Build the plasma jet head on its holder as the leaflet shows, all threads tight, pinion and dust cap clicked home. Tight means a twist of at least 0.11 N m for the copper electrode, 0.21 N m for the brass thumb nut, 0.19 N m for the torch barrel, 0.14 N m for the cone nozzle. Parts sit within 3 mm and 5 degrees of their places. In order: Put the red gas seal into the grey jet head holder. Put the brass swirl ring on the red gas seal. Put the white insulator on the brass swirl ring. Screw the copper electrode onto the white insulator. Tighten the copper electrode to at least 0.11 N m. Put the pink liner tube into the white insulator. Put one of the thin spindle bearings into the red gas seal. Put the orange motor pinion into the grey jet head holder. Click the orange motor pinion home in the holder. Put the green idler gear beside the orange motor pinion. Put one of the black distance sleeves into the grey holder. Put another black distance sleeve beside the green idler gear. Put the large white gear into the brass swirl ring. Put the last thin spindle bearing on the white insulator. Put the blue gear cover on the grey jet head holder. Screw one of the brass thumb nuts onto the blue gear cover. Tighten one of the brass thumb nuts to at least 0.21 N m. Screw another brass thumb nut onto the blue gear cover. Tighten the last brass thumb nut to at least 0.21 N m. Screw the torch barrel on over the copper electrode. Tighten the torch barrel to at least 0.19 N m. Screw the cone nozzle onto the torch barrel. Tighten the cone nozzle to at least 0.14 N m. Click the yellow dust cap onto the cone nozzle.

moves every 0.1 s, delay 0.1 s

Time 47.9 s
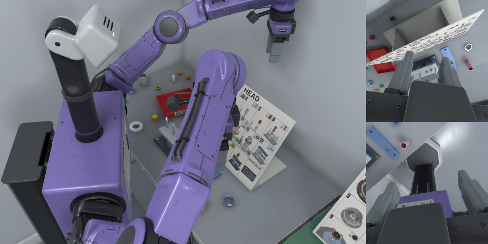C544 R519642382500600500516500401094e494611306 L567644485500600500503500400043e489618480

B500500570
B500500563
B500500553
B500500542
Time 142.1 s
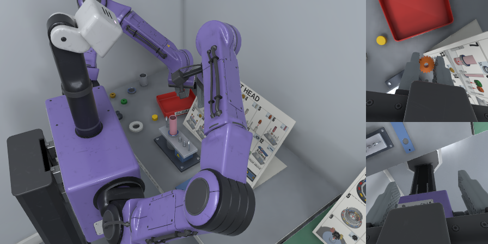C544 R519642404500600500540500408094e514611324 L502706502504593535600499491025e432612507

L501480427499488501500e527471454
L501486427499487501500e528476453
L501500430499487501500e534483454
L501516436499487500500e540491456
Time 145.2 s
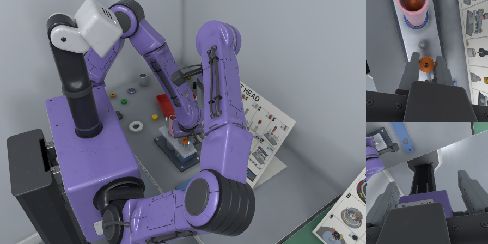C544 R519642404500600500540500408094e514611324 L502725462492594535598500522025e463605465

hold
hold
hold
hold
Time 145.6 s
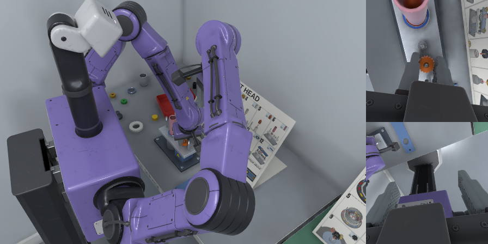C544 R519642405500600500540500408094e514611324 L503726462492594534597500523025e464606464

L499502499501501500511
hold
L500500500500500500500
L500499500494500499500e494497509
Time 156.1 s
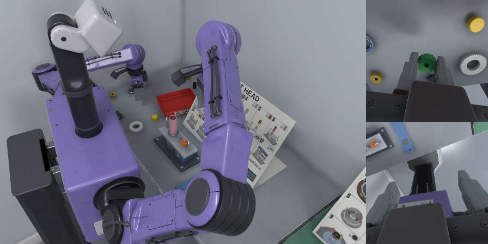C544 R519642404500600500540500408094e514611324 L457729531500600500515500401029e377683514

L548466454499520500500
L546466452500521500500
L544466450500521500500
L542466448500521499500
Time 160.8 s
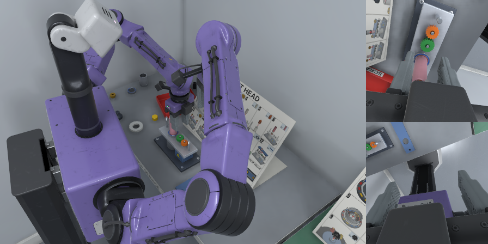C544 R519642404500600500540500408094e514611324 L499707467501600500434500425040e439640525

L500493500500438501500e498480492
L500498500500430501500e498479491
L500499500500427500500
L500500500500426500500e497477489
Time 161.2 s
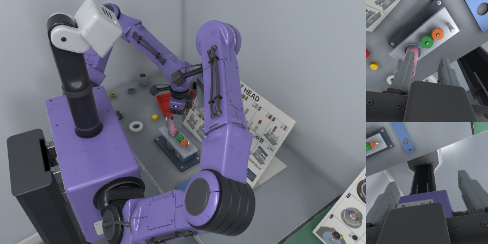C544 R519642404500600500540500408094e514611324 L499706467500600500503500400040e438634522

L500499500500426500500
L500499500500426500500e498477487
L500500500500426500500
L500500500500426500500e497475483
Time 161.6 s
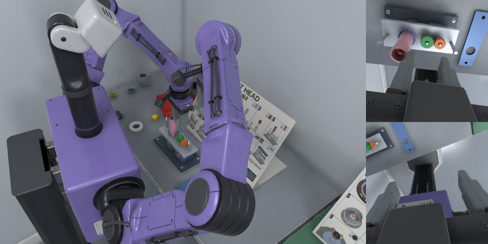C544 R519642404500600500540500408094e514611324 L499706467500600500567500426040e437626518

L500500500500425500500e497474481
L499500503500430500500
L496500515498448500500
L492501529495468500500e471508512
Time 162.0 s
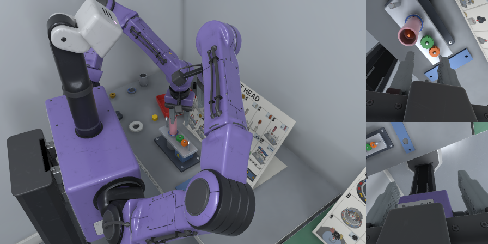C544 R519642404500600500540500408094e514611324 L498707469500600499600500497040e435618513

L487501546491481500500e453530529
L484503558487485499500e441547535
L481504564484486498500e433562534
L481504565483486498500e433582531
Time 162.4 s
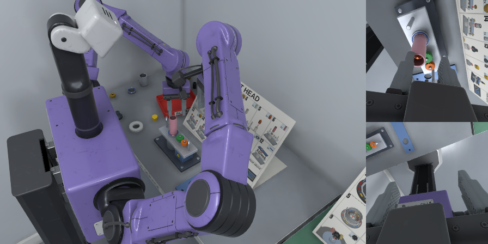C544 R519642404500600500540500408094e514611324 L494707484502599487599499513040e418630522

L481504565482486497500e438601523
L483505565483486497500e449603513
L487508567483486496500e462588502
L494511569484485495500e476557497
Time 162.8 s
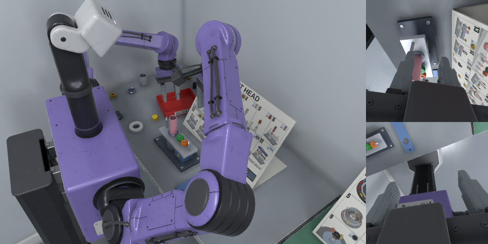C544 R519642404500600500540500408094e514611324 L489708507512594467595499531040e401661528

L505514569484485495500
L517517566484485494500
L532519559484485493500
L544521553485485492500
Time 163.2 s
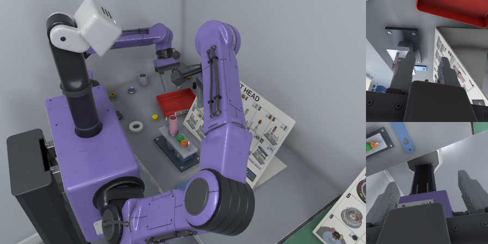C544 R519642404500600500540500408094e514611324 L493712525522586453590501544040e401663528

L554522548486484491500
L561523544487484489500e566479506
L565523540488483488500
L568524536488484487500
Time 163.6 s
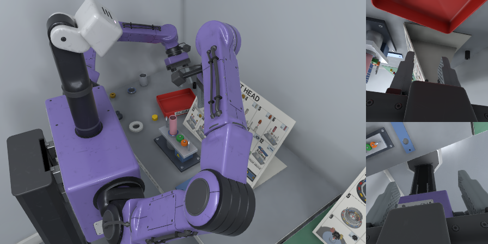C544 R519642404500600500540500408094e514611324 L510719539537575445581502558040e420653530

L570524528488484487500
L572525519489485487500
L572525503492488489500
L570524488495492492500
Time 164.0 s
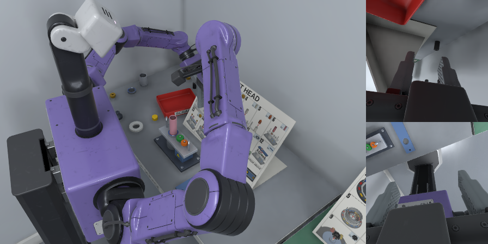C544 R519642404500600500540500408094e514611324 L532727546554562443571501570040e441661528

L563520472497495495500
L555516463
L546513458
L540510458
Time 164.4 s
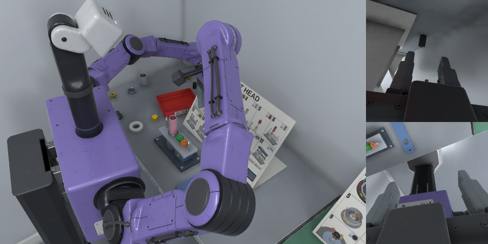C544 R519642404500600500540500408094e514611324 L550732537559558444569501573040e454667523

L537510458
L535509460
L531508463
L526506468
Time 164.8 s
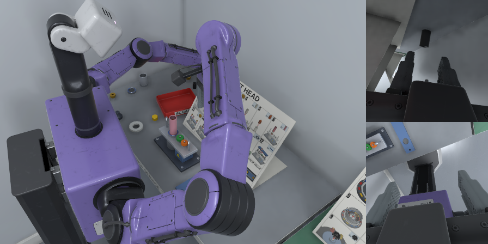C544 R519642404500600500540500408094e514611324 L561735525559558444568500573040e461667519

L517504479
L509502489
L503501496
hold
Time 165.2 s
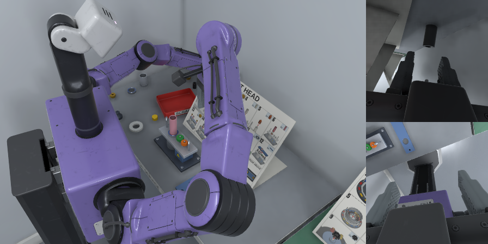C544 R519642404500600500540500408094e514611324 L565736519559558444568500573040e464668517

hold
hold
L500500500500500500492
hold
hold
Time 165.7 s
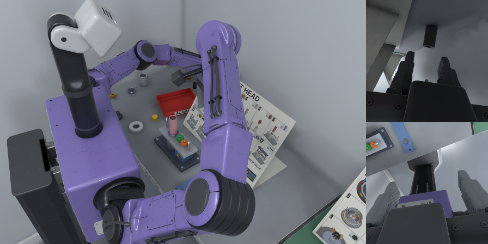C544 R519642404500600500540500408094e514611324 L565736519559558444568500573032e464668517

hold
L500502499
L499510499
L499519499
L499523500
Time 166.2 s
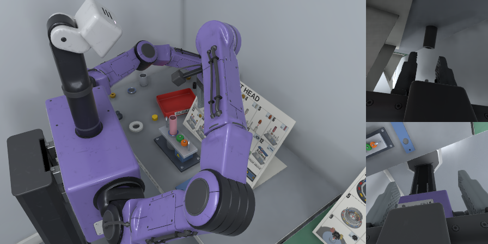C544 R519642404500600500540500408094e514611324 L565738519559558444568500573032e465670517

L500522500
L500515500
hold
hold
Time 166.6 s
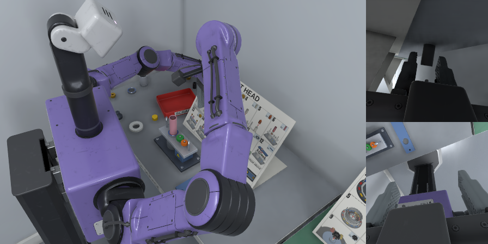C544 R519642404500600500540500408094e514611324 L565744519559558444568500573032e466674515

hold
hold
hold
L500500500500500500469
hold
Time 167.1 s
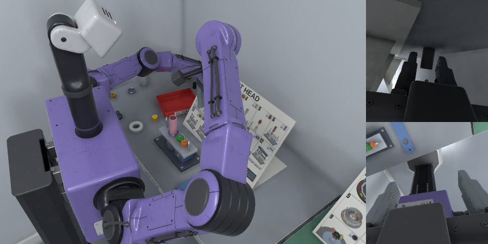C544 R519642404500600500540500408094e514611324 L565745519559558444568500573017e466674515

hold
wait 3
L499498500
L498487502
L494476507
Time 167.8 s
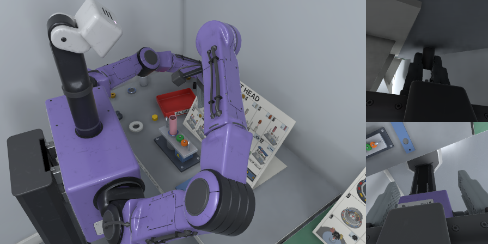C544 R519642404500600500540500408094e514611324 L565743519559558444568500573017e466673516

L485471518
L474473530e476484517
L464477541e472489518
L457480547500501500500e469494518
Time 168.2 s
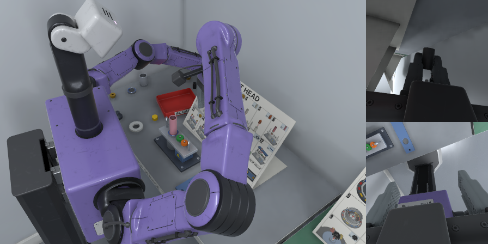C544 R519642404500600500540500408094e514611324 L558735527560558445568500573017e459667521

L452481548e467490518
L447480543e462488518
L442478530
L437476515
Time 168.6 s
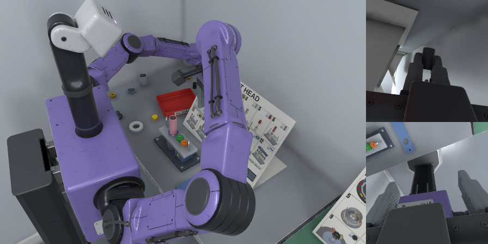C544 R519642404500600500540500408094e514611324 L543729541560558445568500573017e447663527

L436475496
L436476481
L438477468
L440478461
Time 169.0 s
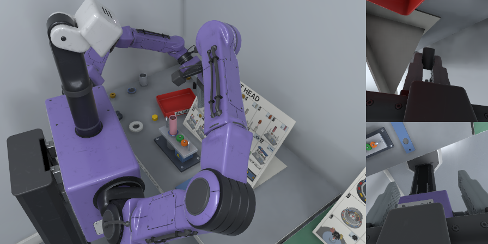C544 R519642404500600500540500408094e514611324 L522721539560559446568499574017e422656531

L442478456
L445479454e414563478
L449479451
L452480450
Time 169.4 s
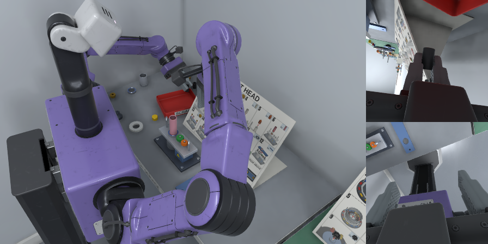C544 R519642404500600500540500408094e514611324 L502714523560558444569500573017e394672526

L457481447
L463483442
L472485436e466527467
L479487433e473519472
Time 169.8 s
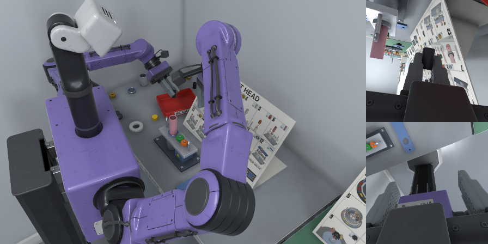C544 R519642404500600500540500408094e514611324 L492709508560558445568499573017e379686514

L485490434e479513477
L489494440e483509481
L492503454
L495511469
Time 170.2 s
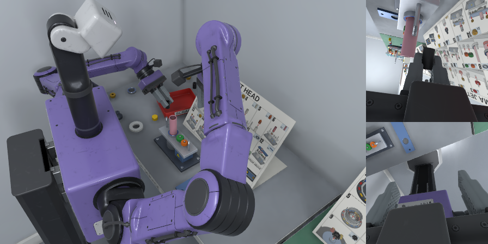C544 R519642404500600500540500408094e514611324 L488707489559558445568499573017e373689507

L497511483
hold
hold
L500501499
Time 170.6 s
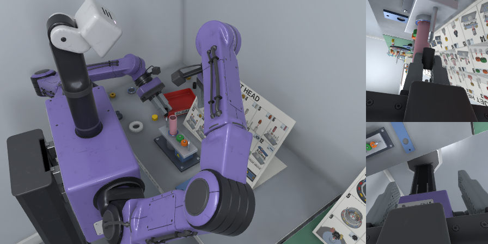C544 R519642404500600500540500408094e514611324 L487710485559558444569500573017e372690506

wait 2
L501504500
L501508500500500501500
L501513500
L500517500
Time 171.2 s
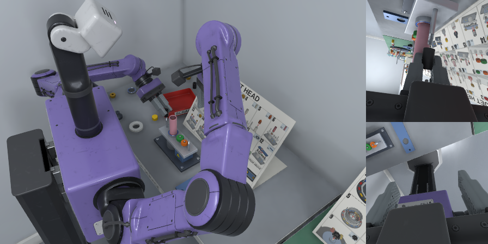C544 R519642404500600500540500408094e514611324 L487712484559558444569500573017e372690506

L500525500e499505496
L500533500e499507495
L500534500e499507495
L500530500e499506496
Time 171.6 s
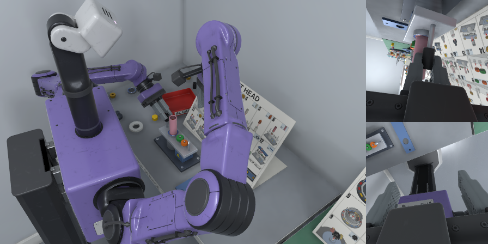C544 R519642404500600500540500408094e514611324 L488720484559558444569500573017e372691505

L499521500e499503497
hold
hold
hold
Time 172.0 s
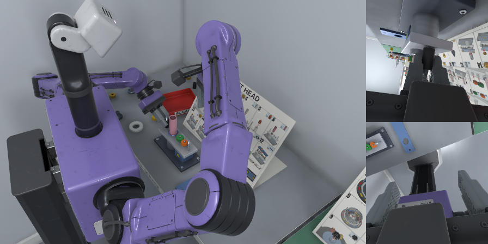C544 R519642404500600500540500408094e514611324 L487726484559558444569500573017e372692504

hold
L500501500500500500515
hold
hold
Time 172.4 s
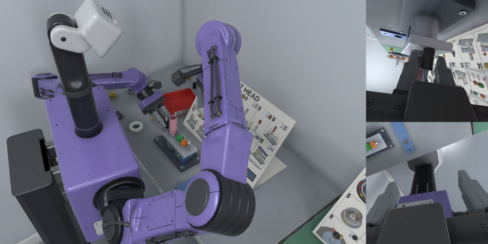C544 R519642404500600500540500408094e514611324 L487726485559558444569500573032e372692504

hold
L499493501
L496481503
L495470507e497496499
L495465512501500501500e499495502
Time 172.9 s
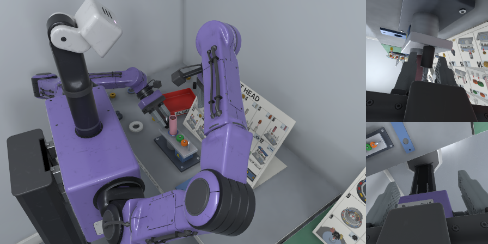C544 R519642404500600500540500408094e514611324 L487722485559558444569500573032e371691504

L500471521503501503500e508489514
L507485533506503507500e519482528
L515499546510504510500e531472540
L521508556513505513500e542465546
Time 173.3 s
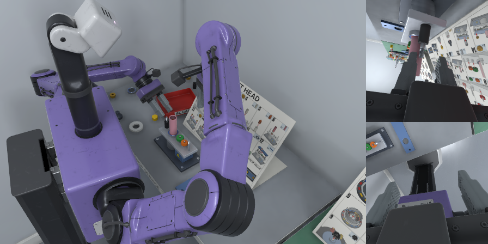C544 R519642404500600500540500408094e514611324 L487715492556563446570500572032e375687510

L524513562515505514500
L525514565516505515500
L525514567517505515500
L525514568517505515500
